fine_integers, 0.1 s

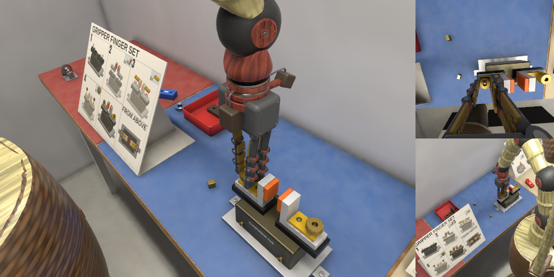R 431 -255 139, 0 0 -100, -31 -95 0, 25. Camera 100 -436 554, 58 47 -66, 57 -82 -9
43060,-25524,13887,-31000,4948,45,2549

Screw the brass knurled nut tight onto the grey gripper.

43037,-25469,13917,-30992,4947,64,4048
